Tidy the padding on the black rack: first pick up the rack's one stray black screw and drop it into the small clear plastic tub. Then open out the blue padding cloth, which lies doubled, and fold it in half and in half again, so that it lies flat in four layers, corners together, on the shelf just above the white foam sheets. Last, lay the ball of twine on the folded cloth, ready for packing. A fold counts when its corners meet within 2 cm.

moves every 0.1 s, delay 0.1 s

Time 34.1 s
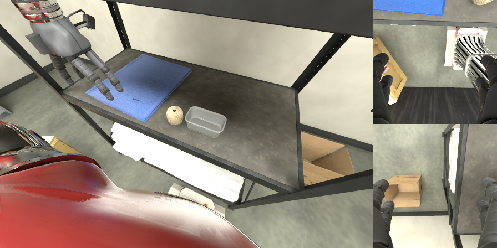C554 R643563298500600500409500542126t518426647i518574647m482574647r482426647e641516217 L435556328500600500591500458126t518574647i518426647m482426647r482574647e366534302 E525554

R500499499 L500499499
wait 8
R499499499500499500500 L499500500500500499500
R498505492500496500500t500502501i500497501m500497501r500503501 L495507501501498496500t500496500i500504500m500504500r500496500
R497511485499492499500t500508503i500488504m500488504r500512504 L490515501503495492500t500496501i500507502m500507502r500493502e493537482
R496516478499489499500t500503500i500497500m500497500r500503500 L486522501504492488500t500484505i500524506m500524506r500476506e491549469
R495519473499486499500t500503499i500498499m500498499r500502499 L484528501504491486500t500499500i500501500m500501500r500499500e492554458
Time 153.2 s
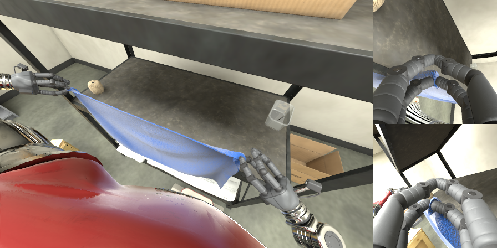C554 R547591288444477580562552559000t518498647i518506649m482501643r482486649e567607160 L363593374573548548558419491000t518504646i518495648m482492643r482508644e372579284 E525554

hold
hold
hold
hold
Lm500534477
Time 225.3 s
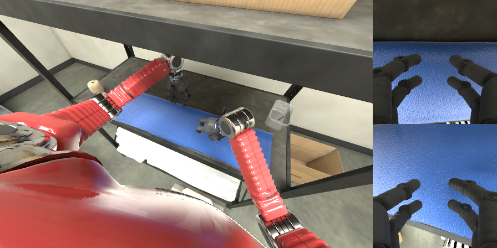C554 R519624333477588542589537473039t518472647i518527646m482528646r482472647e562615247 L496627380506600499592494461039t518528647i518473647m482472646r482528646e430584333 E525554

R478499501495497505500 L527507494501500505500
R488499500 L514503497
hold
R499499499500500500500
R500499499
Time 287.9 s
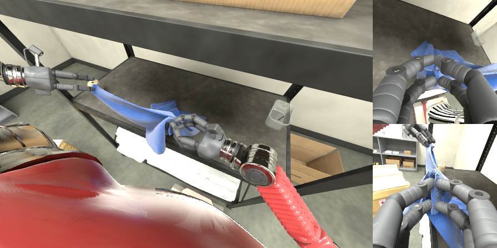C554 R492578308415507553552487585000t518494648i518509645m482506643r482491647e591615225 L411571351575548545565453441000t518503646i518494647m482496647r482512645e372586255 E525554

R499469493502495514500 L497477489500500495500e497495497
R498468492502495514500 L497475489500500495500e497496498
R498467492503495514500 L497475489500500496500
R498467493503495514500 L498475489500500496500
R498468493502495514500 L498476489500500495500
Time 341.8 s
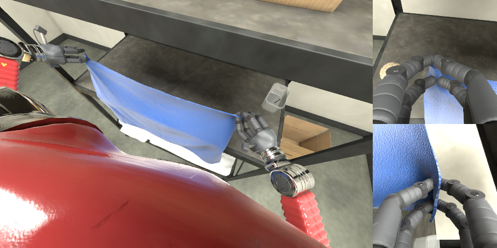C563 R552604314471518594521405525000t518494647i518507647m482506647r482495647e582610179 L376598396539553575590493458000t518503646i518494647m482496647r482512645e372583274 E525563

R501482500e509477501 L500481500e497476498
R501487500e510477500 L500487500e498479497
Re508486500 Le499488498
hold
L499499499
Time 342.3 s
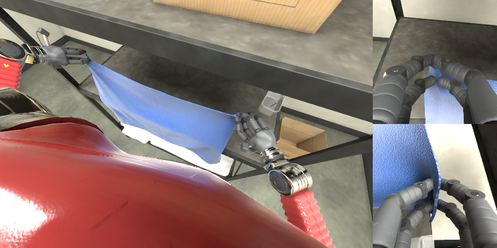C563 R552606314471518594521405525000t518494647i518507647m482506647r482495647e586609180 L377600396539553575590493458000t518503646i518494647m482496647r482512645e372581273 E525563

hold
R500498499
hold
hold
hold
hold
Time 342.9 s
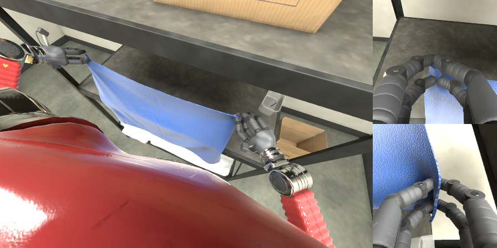C563 R552605314471518594521405525000t518494647i518507647m482506647r482495647e586609179 L377600396539553575590493458000t518503646i518494647m482496647r482512645e371581273 E525563

hold
hold
L500499500
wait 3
R499505499495501501500 L498506499498499498500
R497512498490501502500 L497513499496497497500
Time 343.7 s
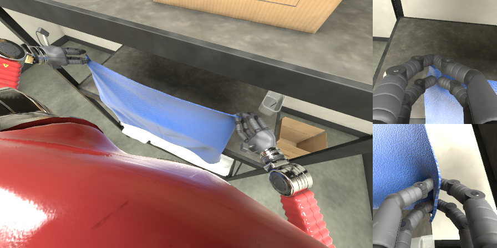C563 R552607314471520594522406527000t518494647i518507647m482506647r482495647e585609180 L376601396539554574590491458000t518503646i518494647m482496647r482512645e371581273 E525563

R496517497487502503500 L495518498494495496500
R496519497486502504500 L495520498493495496500
R496520497486502504500 L495522498493495495500
R496519498486502503500 L495520499493494495500
R496519497485503503500 L495520498493494496500
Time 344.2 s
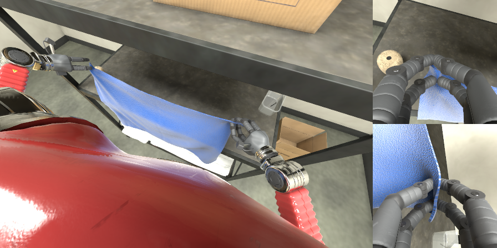C563 R550618312472541587529417548000t518494647i518507647m482506647r482495647e578613182 L374612395537560571593479469000t518503646i518494647m482496647r482512645e372582274 E525563

R495518496485503503500 L495520496492495496500
R495517493485504503500 L495519494492494496500
R495516491485504503500 L495517492492493496500
R496515489485504503500 L495516490492493496500
R495514488485505503500 L494516488491493495500
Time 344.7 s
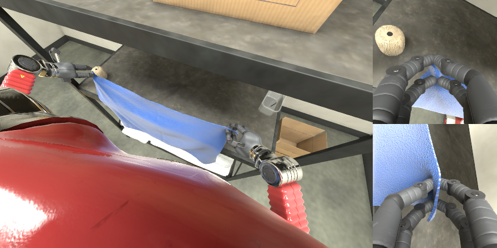C563 R547628308475562575537435566000t518494647i518507647m482506647r482495647e571616186 L371623391534567566593468484000t518503646i518494647m482496647r482512645e372582273 E525563

R495513487486505502500 L494516489492493495500
R494513487486505502500 L495515489492493496500
R495513487486505502500 L495515488491493496500
R495513487486506502500 L494515488491492496500
R494512487486506501500 L494515488492492496500
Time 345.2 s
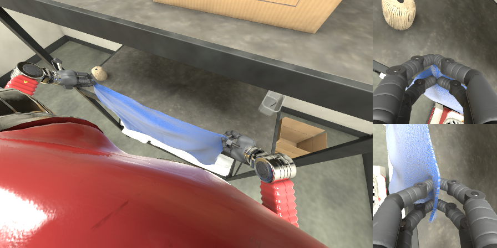C563 R545636301479578559547455576000t518494647i518508647m482506647r482495647e563618189 L368632385531574559591459502000t518503646i518494647m482496647r482511645e371581271 E525563

R494512487487505501500 L495514488492492495500
R495510487488505501500r500544465 L495512488491491495500
R496509487490505501500 L495510488491491495500
R496507488491505501500 L495509488492492495500
R495507488492504500500 L496509488493492495500
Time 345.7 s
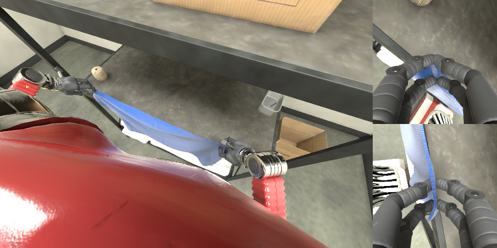C563 R542643294482588544555472579000t518494647i518508647m482506647r482495647e557619191 L365639378530580553585453523000t518503646i518494647m482496647r482511645e370580269 E525563

R496506490493504500500 L496507490493492496500
R497504492494503500500 L497505492494494497500
R498501495496502500500 L498502495
L500501499499499500500
L500499500r500463474
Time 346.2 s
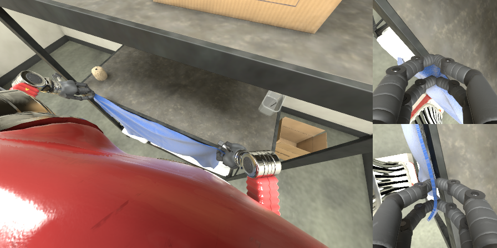C563 R541645290484592537559479578000t518494647i518508647m482506647r482495647e554619191 L364643375529582549581452534000t518503646i518494647m482496647r482509644e370580268 E525563

hold
hold
R500499500 L500499500
hold
Rt501532478
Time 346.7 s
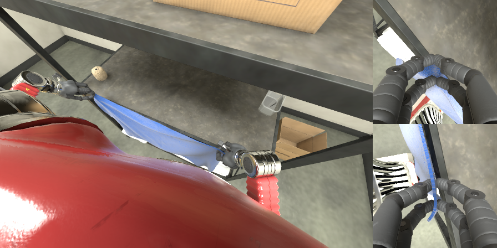C563 R541645290484592537559479578000t518494647i518508647m482506648r482495647e554619191 L364643375529582549581452534000t518503646i518494647m482496647r482509644e370580269 E525563

hold
hold
hold
hold
hold
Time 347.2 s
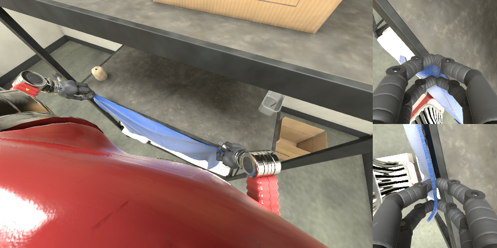C563 R541645290484592537559479578000t518494647i518508647m482506647r482495647e554619191 L364643375529582549581452534000t518503646i518494647m482496647r482509644e370580269 E525563

hold
hold
hold
hold
hold
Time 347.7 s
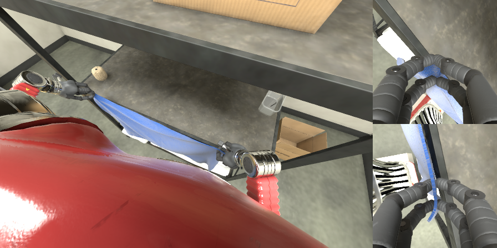C563 R541645290484592537559479578000t518494647i518508647m482506647r482495647e554619191 L364642375529582549581452534000t518503646i518494647m482496647r482509644e370580269 E525563

hold
hold
hold
hold
hold
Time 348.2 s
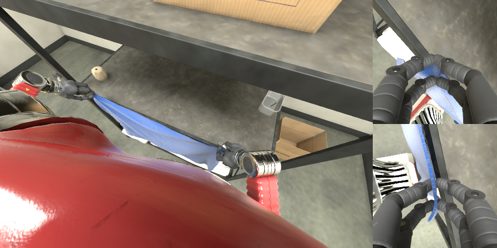C563 R541645290484592537559479578000t518494647i518508647m482506647r482495647e554619191 L364642375529582549581452534000t518503646i518494647m482496647r482509644e370580269 E525563

hold
hold
hold
hold
hold
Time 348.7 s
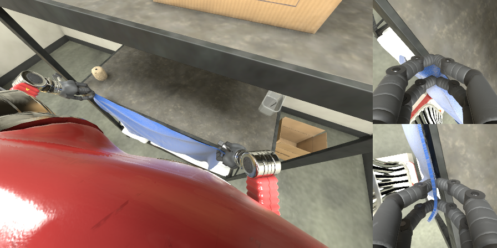C563 R541645290484592537559479578000t518494647i518508647m482506647r482495647e554619191 L364642375529582549581452534000t518503646i518494647m482496647r482509644e370580269 E525563

hold
hold
hold
hold
hold
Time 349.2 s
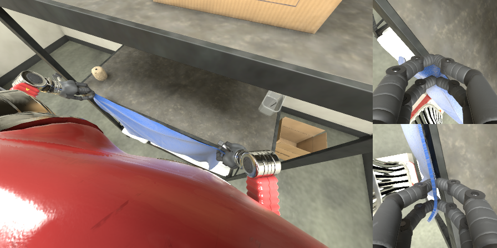C563 R541645290484592537559479578000t518494647i518508647m482506647r482495647e554619191 L364642375529582549581452534000t518503646i518494647m482496647r482509644e370580269 E525563

hold
hold
hold
hold
hold
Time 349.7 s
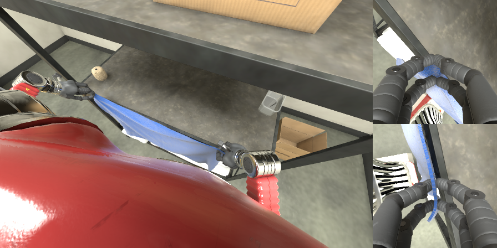C563 R541645290484592537559479578000t518494647i518508647m482506647r482495647e554619191 L364642375529582549581452534000t518503646i518494647m482496647r482509644e370580269 E525563

hold
hold
hold
hold
hold
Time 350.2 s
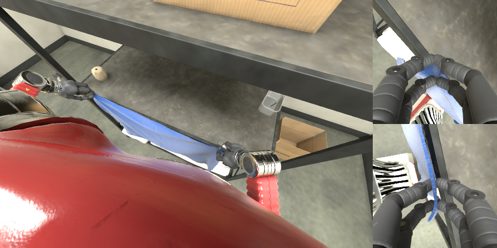C563 R541645290484592537559479578000t518494647i518508647m482506647r482495647e554619191 L364642375529582549581452534000t518503646i518494647m482496647r482509644e370580269 E525563

hold
hold
hold
hold
hold
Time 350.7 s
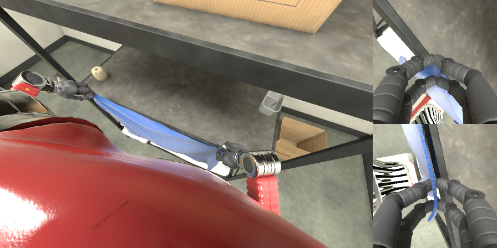C563 R541645290484592537559479578000t518494647i518508647m482506647r482495647e554619191 L364642375529582549581452534000t518503646i518494647m482496647r482509644e370580269 E525563

hold
R505497509503499499500 L506496509501500500500
R509495519505499497500 L511494518502501500500
R512494524506499497500 L514493523502501501500
R512492524507499496500 L514492524503500501500e504503515
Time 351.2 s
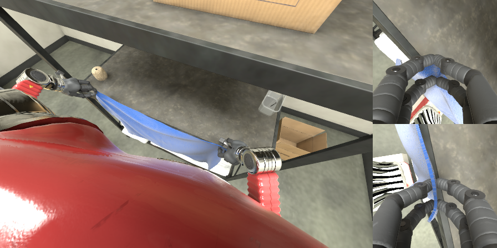C563 R544644297486590542557473577000t518494647i518508647m482506647r482495647e556620195 L368641381529582550581451532000t518503646i518494647m482496647r482509644e370580273 E525563

R513491524507499495500 L514490524504501500500
R513489525508499495500 L514488524504501500500
R513487526509499495500 L514486526504501501500
R514486527509499494500 L515485527505501501500
R515485528509499494500 L515484527506502501500
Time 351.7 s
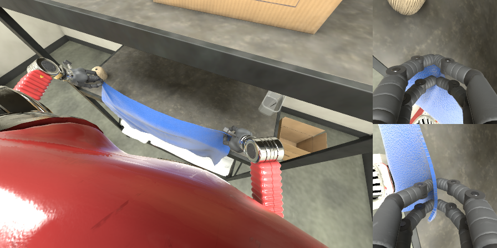C563 R551638311494584554552456573000t518494647i518508647m482506647r482495647e560621204 L375635395529578556582450527000t518503646i518494647m482496647r482509644e372580282 E525563

R516484529510500494500 L515483529507502501500
R517483529510500494500 L515483529507501500500
R517483530509500494500 L517483529506501500500
R519484530508500494500 L518482530506501501500e508502520
R520485530507501494500 L519483530507501501500
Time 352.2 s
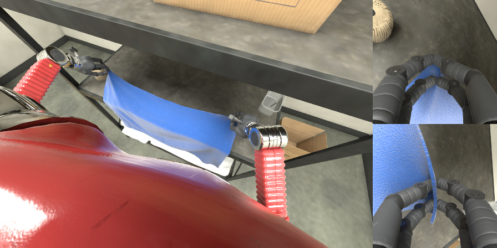C563 R560630327503574567546440565000t518494647i518508647m482506647r482495647e565621214 L384627411529572563584449519000t518503646i518494647m482496647r482509644e375580292 E525563

R520484531507501494500 L520483531507501500500
R519484529507501495500 L519484529507501500500
R517486526506500496500 L517485526507501500500
R514489521505500496500 L514488520505501500500
R508493511r500545464 L508493511
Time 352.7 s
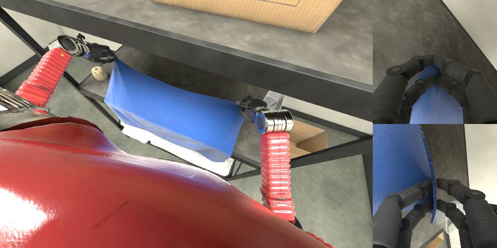C563 R570623342510566574541429558000t518494647i518508647m482506647r482494647e570619225 L394619425531564570584447511000t518503646i518494647m482496647r482509644e380580302 E525563

R503496503
hold
L499498499501500500500
hold
R500499500
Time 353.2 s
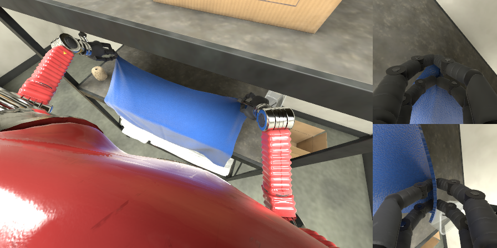C563 R571622343510566575540428557000t518494647i518508647m482506647r482495647e570619226 L395618427531563571584447511000t518503646i518494647m482496647r482509644e381580303 E525563

hold
hold
hold
hold
hold
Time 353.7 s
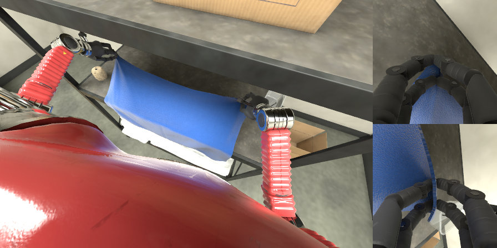C563 R571622343510566575540429557000t518494647i518508647m482506647r482495647e570619226 L395618427531563571584447511000t518503646i518494647m482496647r482509644e381580303 E525563

hold
hold
hold
hold
hold
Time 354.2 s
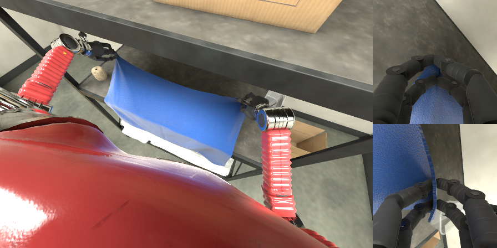C563 R571622343510566575540429557000t517494647i518508647m482506647r482494647e570619225 L395619426531563571584447511000t518503646i518494647m482496647r482509644e381580303 E525563

hold
hold
hold
hold
hold
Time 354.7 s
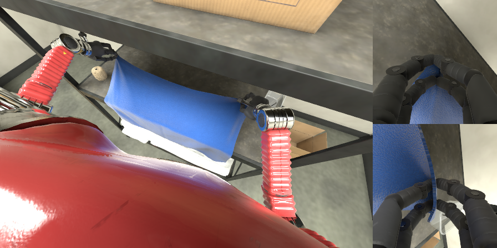C563 R571622343510566575540429557000t517495647i518508647m482506647r482494647e570619226 L395618427531563571584447511000t518503646i518494647m482496647r482509644e381580303 E525563

hold
hold
hold
hold
hold
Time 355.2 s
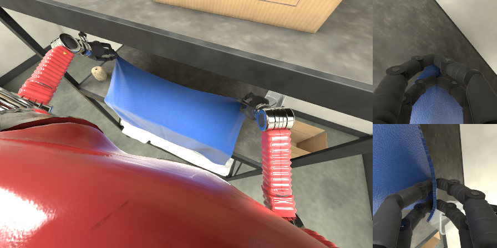C563 R571622343510566575540429557000t517495647i518507647m482506647r482494647e570619225 L395618427531563571584447511000t518503646i518494647m482496647r482509644e381580303 E525563

hold
hold
hold
hold
hold
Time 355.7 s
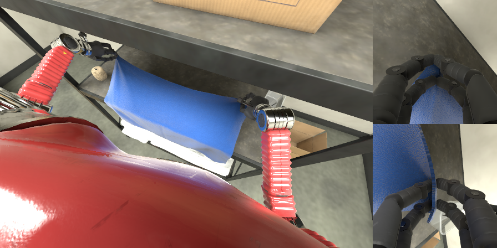C563 R571622343510566575540429557000t517495647i518507647m482507648r482494648e570619225 L395618426531563571584447511000t518503646i518494647m482496647r482509644e381580303 E525563

hold
hold
hold
hold
hold
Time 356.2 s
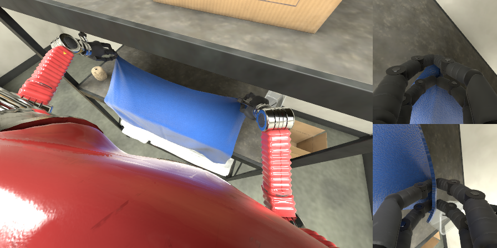C563 R571622343510566575540429557000t517495647i518508647m482507648r482494648e570619225 L395618426531563571584447511000t518503646i518494647m482496647r482509644e381580303 E525563

hold
hold
hold
hold
hold
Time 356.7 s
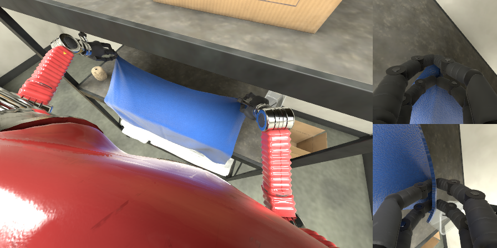C563 R571622343510566575540429557000t517495647i518508648m482507648r482494648e570619225 L395618426531563571584447511000t518503646i518494647m482496647r482509644e381580303 E525563

hold
R504495507503501497500 L505495507502499500500
R509491514506503495500 L510491515503499500500
R512490519507503494500 L513489519504499500500
R513490520507503493500 L513489520504499500500
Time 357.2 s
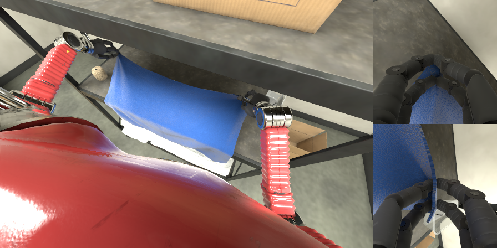C563 R574620348516560578537423551000t517495647i518508648m482506648r482494648e570619228 L398616432530561574584447510000t518503646i518494647m482496647r482509644e383580306 E525563

R513489520508504492500 L513489519504500500500
R512488519508504492500 L512488520505500500500e515504515
R512488519507503492500 L512488520505499500500
R512488520506504492500 L513488519505498499500
R512489520505504492500 L512487519505498499500
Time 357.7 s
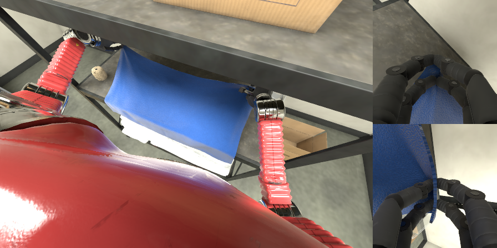C563 R581614359529546584528412539000t517495647i518508648m482506648r482494647e569618234 L405610443529554579583445507000t518503646i518494647m482496647r482509644e390581314 E525563

R511487519504504492500 L512488519506499500500
R510487518503504493500 L511487518506499500500
R510488518503504493500 L511488517505498500500
R510488517502504492500 L510488517506498500500
R509488516502504492500 L510489516506498500500
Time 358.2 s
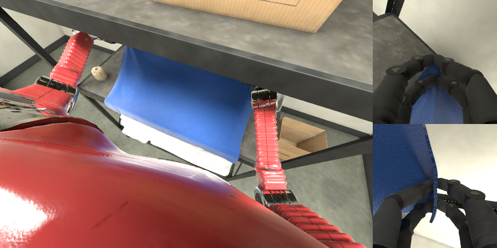C563 R588608370541537583518407532000t517495646i518508648m482506648r482495647e567615244 L411604453527546585583445503000t518503646i518494647m482497647r482509644e397581321 E525563

R508488515502504493500 L508489514505498500500
R507490513501504494500 L508490513504499500500
R504493507 L504493507
L501496502
R500498499 L500498499501500500500
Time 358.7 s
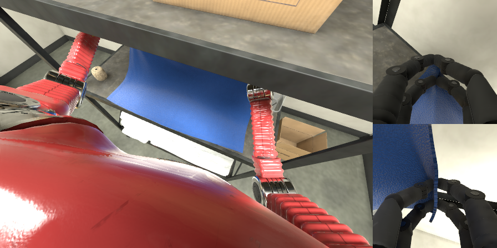C563 R591604375548533581512406530000t517495646i518508648m482507648r482495647e566612250 L414601458526541587583444502000t518503646i518494647m482497647r482509644e401580325 E525563

hold
hold
hold
hold
hold
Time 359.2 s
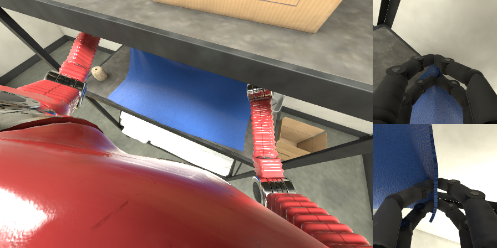C563 R591604375548533582512406530000t517495646i518508648m482507648r482495647e566612250 L414601458526541588583444501000t518503646i518494647m482497647r482509644e401580325 E525563

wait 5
R496499487499498502500e505503489 L494499485500501502500
R493500474498497504500e507507479 L490500470500503503500e477508473
R490499464497496506500 L486499460501505504500e470508465
R489500461497495507500 L486500457501506504500e468505462
R489503461497495507500 L485503457501507505500e468501460
